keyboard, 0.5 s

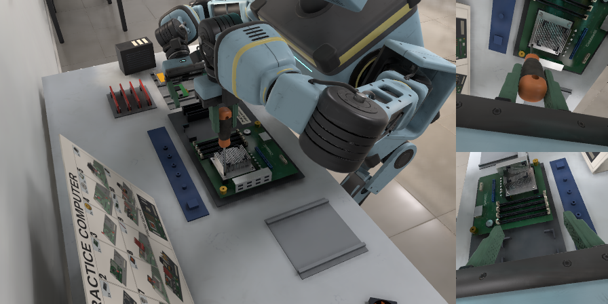R -106 601 904, 33 57 -75, -92 0 -40, 90. L -18 521 681, 0 100 0, 89 0 46, 31. Base. Camera 732, -1 66 75, 100 2 0

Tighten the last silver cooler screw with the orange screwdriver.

L> e9 x31
